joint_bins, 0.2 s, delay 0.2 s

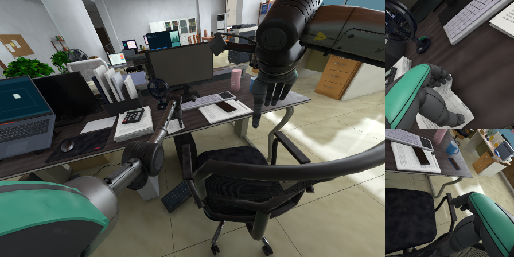R joints 110 12 -73 94 -119 100 -105, 529 70 1023, 0 0 -100, 100 0 0, 96, tips 15 -12 123, 21 106 124, 4 106 125, -13 107 122, -28 104 102. L joints 67 21 7 44 -13 -68 30, 697 515 771, -1 1 -100, -66 -75 0, 75, tips 15 -2 124, 21 -92 126, 4 -91 125, -12 -91 122, -27 -92 108. Torso joints 165. Camera 180 48 1221, 65 47 -60, 50 -86 -12

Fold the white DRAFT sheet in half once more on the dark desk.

128 128 128 128 128 128 128 255 128 128 128 128 128 128 128 128 128 128 128 128 128 128 128 127 128 128 131 128 126 128 180 128 128 128 128 128 128 128 128 128 128 129 128 128 129 128 128
